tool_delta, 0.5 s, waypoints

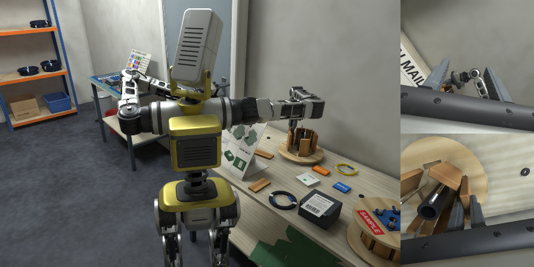R 487 692 1386, 1 100 1, -60 0 80, 11. L 111 450 1364, 79 0 61, 35 -82 -45, 62. Base. Camera 1620, -1 46 89, 100 2 0

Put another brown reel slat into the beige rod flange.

R500497504500500500489 L500500500 B500500499
